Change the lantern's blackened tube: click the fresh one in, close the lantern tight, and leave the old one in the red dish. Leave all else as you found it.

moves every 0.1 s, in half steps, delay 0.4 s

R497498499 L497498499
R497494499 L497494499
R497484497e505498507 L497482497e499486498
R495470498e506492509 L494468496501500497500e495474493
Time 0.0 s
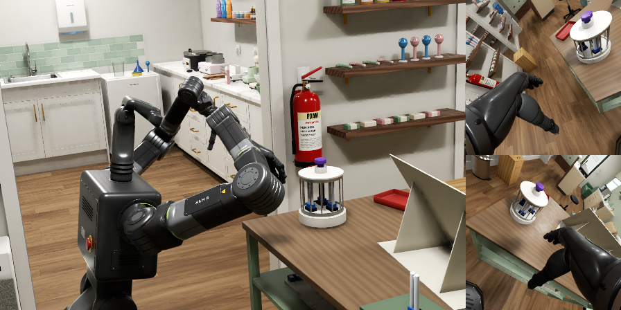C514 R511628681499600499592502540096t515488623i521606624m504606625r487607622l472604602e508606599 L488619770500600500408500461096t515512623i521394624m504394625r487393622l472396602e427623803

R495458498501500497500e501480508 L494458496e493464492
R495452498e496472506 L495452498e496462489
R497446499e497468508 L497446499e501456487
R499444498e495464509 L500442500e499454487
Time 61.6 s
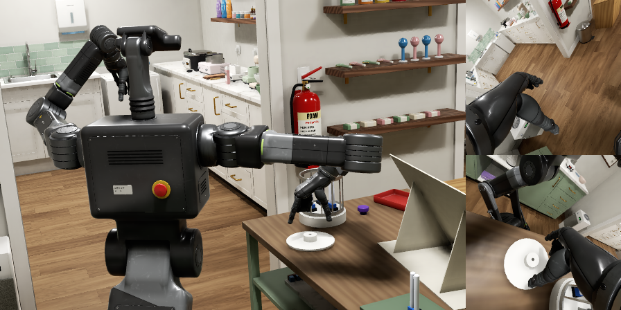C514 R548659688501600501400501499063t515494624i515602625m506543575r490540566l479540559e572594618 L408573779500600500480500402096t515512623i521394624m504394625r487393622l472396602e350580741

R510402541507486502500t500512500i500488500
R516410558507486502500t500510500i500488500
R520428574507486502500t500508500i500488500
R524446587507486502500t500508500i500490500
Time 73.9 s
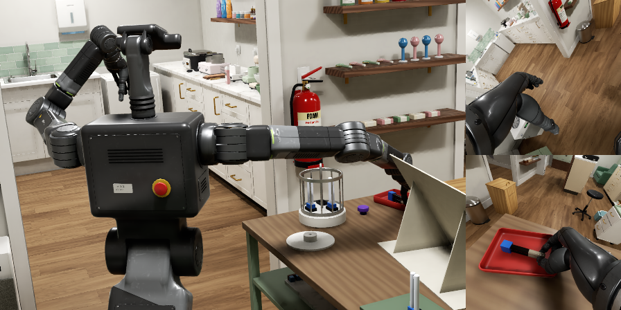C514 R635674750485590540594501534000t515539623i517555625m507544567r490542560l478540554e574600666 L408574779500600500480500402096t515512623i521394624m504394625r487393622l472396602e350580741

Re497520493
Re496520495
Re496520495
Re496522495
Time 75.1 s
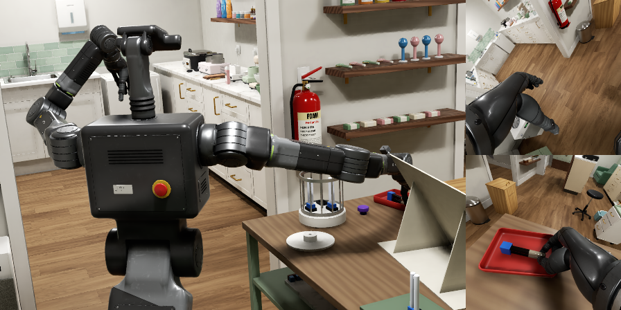C514 R635674750485590540594501534000t515540623i516555625m507545563r490543556l478542551e572613661 L408573779500600500480500402096t515512623i521394624m504394625r487393622l472396602e350580741

Re488528507
Re486528508
R497496499e487528510
Rt508534481e485526512
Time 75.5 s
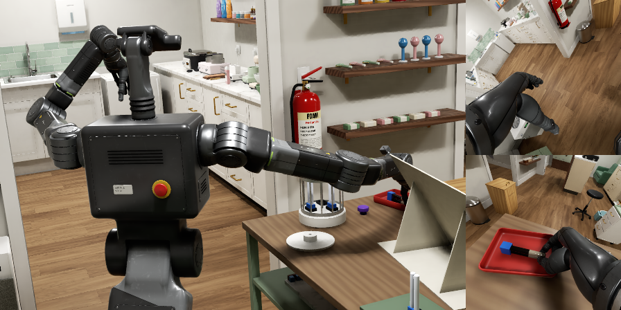C514 R635674750485590540594501534000t515540623i516555625m507545563r490543556l478542551e570618661 L408573779500600500480500402096t515512623i521394624m504394625r487393622l472396602e350580741

Re484526515
Rt504522491i504477489e484522515
Rt500504499i501496499
Rt499500500i499501500
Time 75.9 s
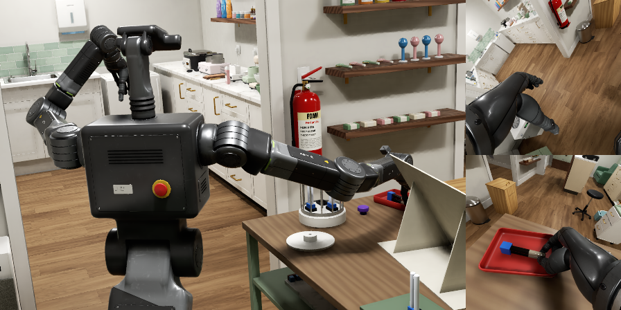C514 R635674750485590540594501534000t515540623i516555625m507545563r490543556l478542551e568624662 L408574779500600500480500402096t515512623i521394624m504394625r487393622l472396602e350580741

R497496499500498500500t499499500i499501500
R497488499t500499499i500501499
R499466496t500498499i500502499
R499440496501502497500t500492500i499508500m500499503r500499502l500499502
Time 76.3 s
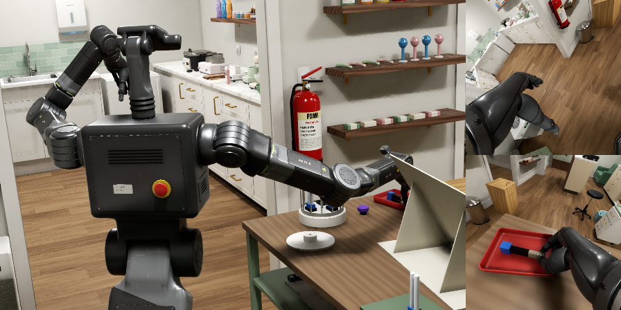C514 R635674750485590540594501534000t515539623i517556625m507545563r490543556l478542551e565628665 L408573779500600500480500402096t515512623i521394624m504394625r487393622l472396602e350580741

R496418495t501489501i499511500m500500504r500497504
R493404492500500496500i499507500m500497505r500498507l501498505
R493394488499500492500i500503500m500499507l500499504
R491388478500500489500t500499501r500500504l500500503
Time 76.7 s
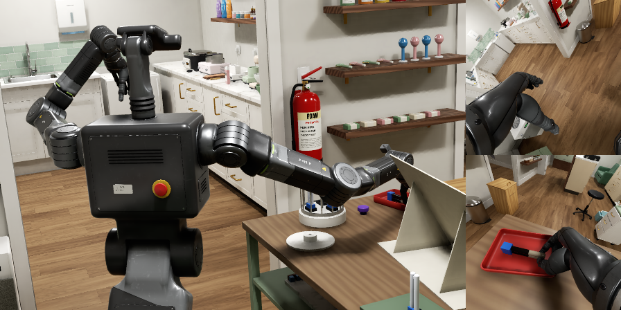C514 R635670749484590540594501534001t514536623i516559625m507545563r490543556l478542551e566627663 L408574779500600500480500402096t515512623i521394624m504394625r487393622l472396602e350580741

R489390468501500487500l500500502
R487394456501500487500m500500502r500500502
R484398444500500485500m500500502l501499503
R480406437500500485500l501499502e511470431
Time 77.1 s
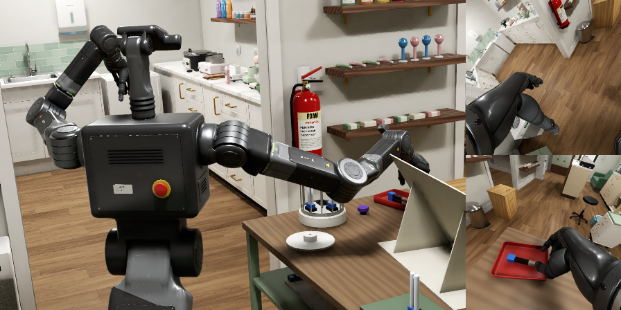C514 R635653748488591540594498534014t515526624i515568625m507542569r490541563l478540556e569623659 L408573779500600500480500402096t515512623i521394624m504394625r487393622l472396602e350580741

R474410429500500483500e501490437
R473420420498500484500e491516450
R473426414498500484500
R472438408496502484500
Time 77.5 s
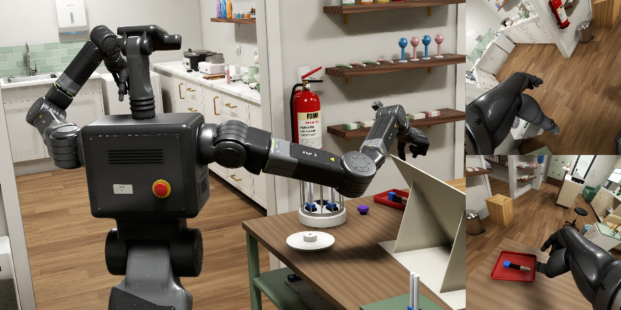C514 R633628738500592540593486533014t515526625i516568625m507543573r490541565l479539559e573614642 L408573779500600500480500402096t515512623i521394624m504394625r487393622l472396602e350580741

R474442401493502483500
R474452396492504484500
R473458393490504485500
R470466391488506485500e480524467
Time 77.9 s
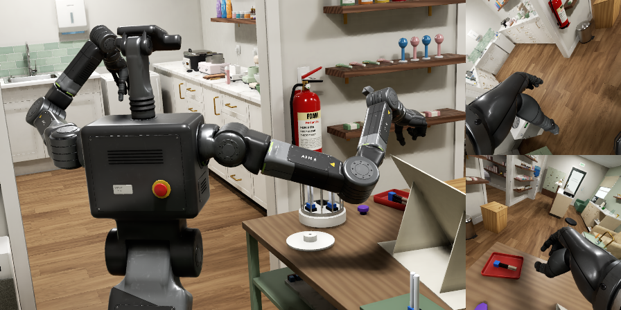C514 R627611721512591540591474533014t515526625i516568625m507543574r490541566l479539560e570620633 L408573779500600500480500402096t515512623i521394624m504394625r487393622l472396602e350580741

R470472391486506486500e481518462
R471478393483506490500e482518471
R472482391484508491500e482516477
R472484391482508492500
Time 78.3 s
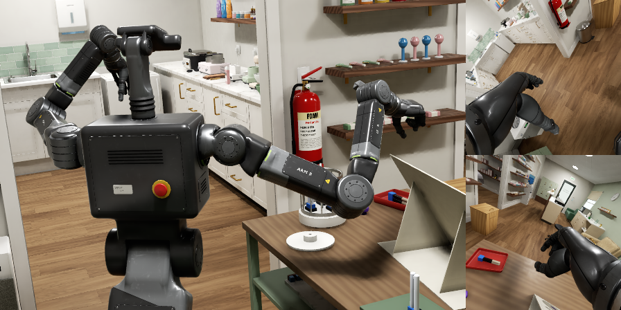C514 R623603702523591535588466532014t515526625i516568625m507543574r490541566l479539560e567626630 L408573779500600500480500402096t515512623i521394624m504394625r487393622l472396602e350580741

R471488393481508495500
R470490391480508497500
R471494393479508502500e485496456
R471498393478506504500e477486430
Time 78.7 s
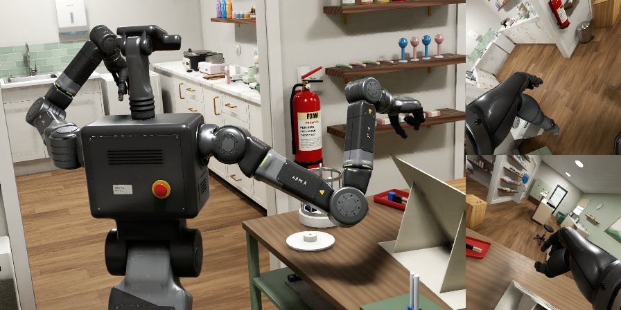C514 R617597678533591524587461531014t515526625i516568625m507543574r490541566l479539560e562630623 L408573779500600500480501402096t515512623i521394624m504394625r487393622l472396602e350580741

R472500391478506504500e469480416
R473500393481506505500e459480413
R473502394481506507500e450476410
R473504394482504509500e441474409
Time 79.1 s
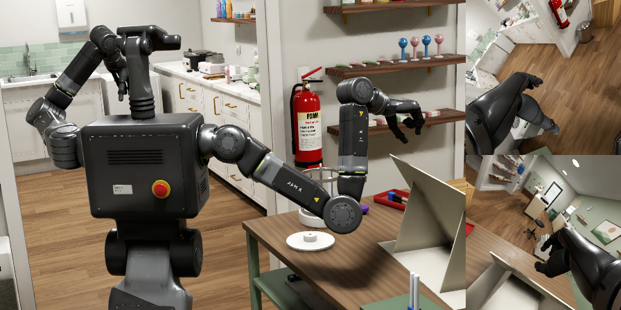C514 R611595655537593510587462531014t515526625i516568625m507543574r490541566l479539560e559632617 L408573779500600500480500402096t515512623i521394624m504394625r487393622l472396602e350580741

R473510394483502511500e441482427
R472514397485502512500e450496451
R472520397488502513500e451502463
R476528400491502514500e437500454
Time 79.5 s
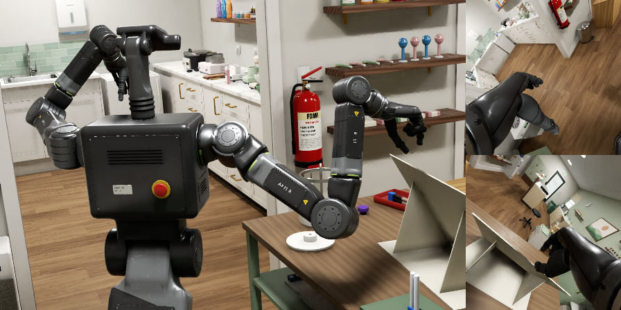C514 R605596631533594495590470533014t515526625i516568625m507543574r490541566l479539560e551627599 L408573778500600501480501402096t515512623i521394624m504394625r487393622l472396602e350580741

R476536402491500514500e428500453
R475548404493500514500
R476558413496500512500
R480570422498500512500
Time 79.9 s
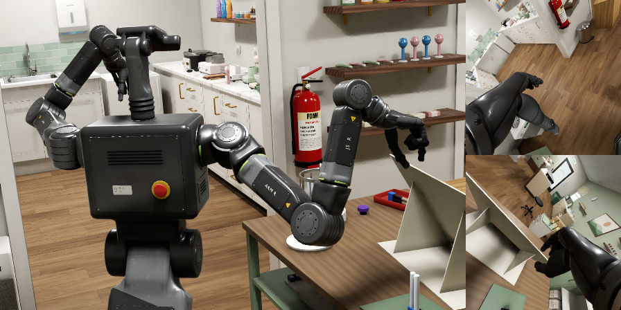C514 R599599607524596485592482534014t515526625i516568625m507543574r490541566l479539560e539626587 L408573778500600500480501402096t515512623i521394624m504394625r487393622l472396602e350580741

R484582431498500512500
R486590443499500509500
R488598458498500507500
R492598473500500504500
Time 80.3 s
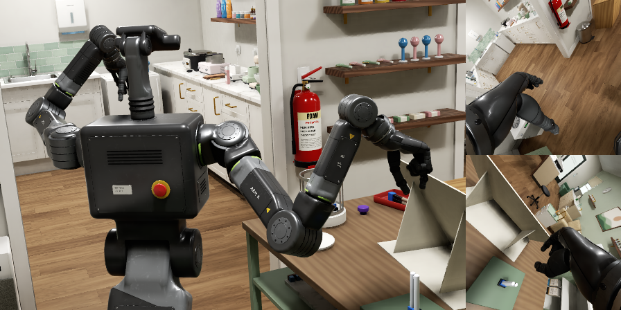C514 R594610586515597480594493534014t515526625i516568625m507543574r490541566l479539560e525628579 L408573778500600501480501402096t515512623i521394624m504394625r487393622l472396602e350580741

R496580489499500503500e472544526
R499558496
R500528500
hold
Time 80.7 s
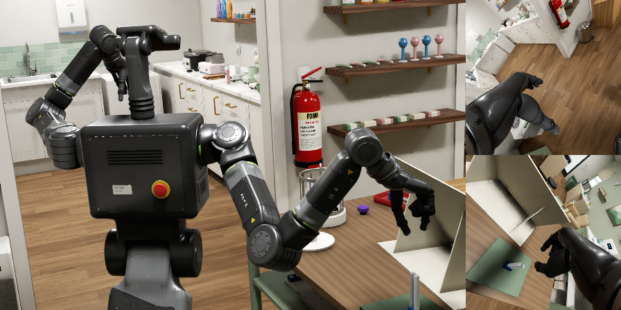C514 R590629573507598480594500535014t515526625i516568625m507543574r490541566l479539560e514636581 L408573778500600501480501402096t515512623i521394624m504394625r487393622l472396602e350580741

hold
hold
R499498503
hold
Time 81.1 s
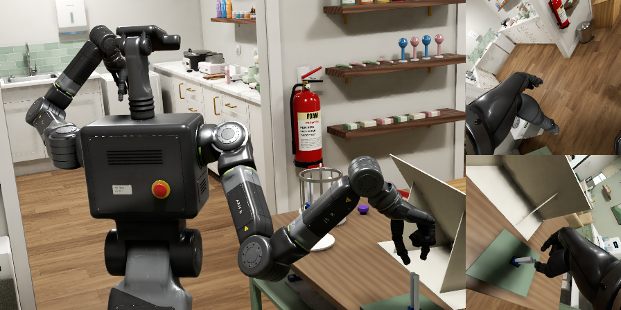C514 R590643571506598480594501535014t515526625i516568625m507543574r490541566l479539560e509643585 L408573779500600501480501402096t515512623i521394624m504394625r487393622l472396602e350580741

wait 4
R500498506
hold
hold
hold
R497510499t500503500i500497501
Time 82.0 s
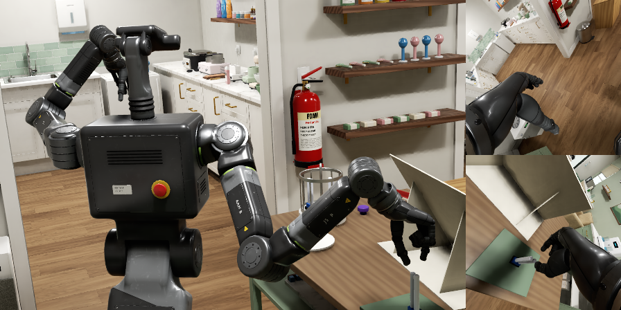C514 R590643571506598480594501535014t515526625i516568625m507543574r490541566l479539560e509643585 L408573778500600501480501402096t515512623i521394624m504394625r487393622l472396602e350580741

R494524496
R494532496t500504499i500498499
R497532499t500501500i500499500
R498532501498498501500
